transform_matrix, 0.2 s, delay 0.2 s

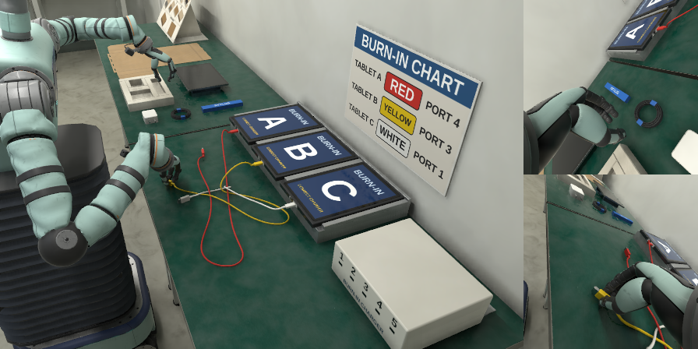R 349 -181 16, -12 13 -98, 73 68 0, 2, tips 13 33 104, 18 47 106, 4 47 105. L 437 277 133, 0 0 -100, -99 17 0, 20, tips 13 -23 104, 18 -55 105, 3 -56 105. Base. Camera 244 -1178 720, 30 76 -58, 93 -36 0
right matrix: -0.669 0.734 -0.120 0.349 0.722 0.679 0.129 -0.181 0.176 0.000 -0.984 0.016; gripper: 0.002; thumb: 0.013 0.033 0.104; index: 0.018 0.047 0.106; middle: 0.004 0.047 0.105
left matrix: -0.172 -0.985 -0.001 0.437 -0.985 0.172 -0.002 0.277 0.002 0.001 -1.000 0.133; gripper: 0.020; thumb: 0.013 -0.023 0.104; index: 0.018 -0.055 0.105; middle: 0.003 -0.056 0.105
base: 0.000 0.000 0.000

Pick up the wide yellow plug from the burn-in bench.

right matrix: -0.591 0.786 -0.181 0.350 0.766 0.617 0.178 -0.181 0.251 -0.034 -0.967 0.026; gripper: 0.000; thumb: 0.015 0.057 0.093; index: 0.017 0.030 0.098; middle: 0.004 0.038 0.101
left matrix: -0.172 -0.985 -0.001 0.437 -0.985 0.172 -0.001 0.277 0.001 0.001 -1.000 0.133; gripper: 0.021; index: 0.018 -0.056 0.105
